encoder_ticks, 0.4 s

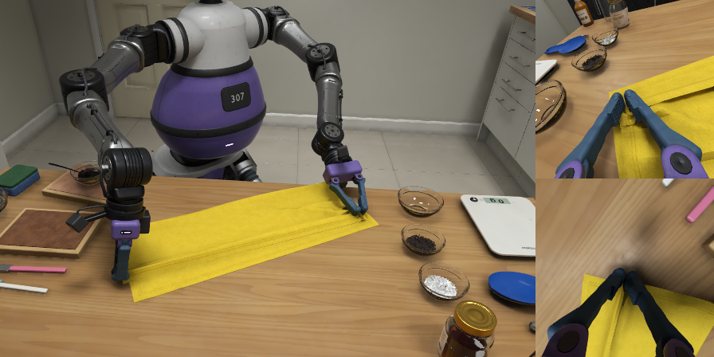R joints 84 51 -89 46 75 -79 -74, 603 -612 771, 8 -26 -96, -94 31 -17, 2. L joints 82 -11 -116 37 -148 23 83, 763 -99 772, 84 -34 -42, -38 -93 0, 2. Torso joints 82. Camera 1231 -802 1356, -64 56 -53, 65 76 2
3008,2633,1040,2567,2901,1147,1202,2,2986,1920,726,2465,363,2312,2998,2,82

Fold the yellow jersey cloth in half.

3008,2602,1044,2508,2903,1152,1174,6,2976,1895,719,2406,410,2285,2952,5,82
